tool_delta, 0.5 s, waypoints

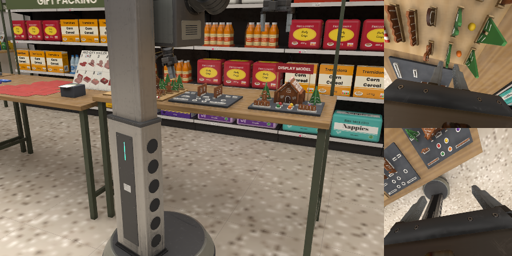R 366 37 1540, 0 100 0, 76 0 -65, 110. L -120 328 2063, 19 98 -9, 42 0 91, 24. Base. Camera 1285, 0 31 95, 100 0 0

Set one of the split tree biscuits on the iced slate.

R500500500 L500499538 B500500500
